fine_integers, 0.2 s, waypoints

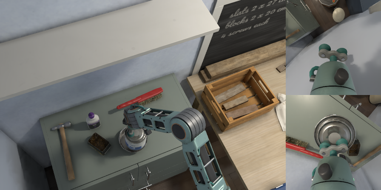R 518 -494 175, 1 -1 -100, 3 100 0, 0. L 555 246 571, 0 0 -100, 0 100 0, 40. Camera 315 -31 1530, 15 -43 -89, -92 -39 3
51768,-49357,17499,428,31297,-79,0,55549,24587,57087,-3,-31412,-9,4000

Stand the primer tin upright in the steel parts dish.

51484,-49101,18154,-538,31300,-77,4000,55513,24682,57098,-4,-31419,2,4000
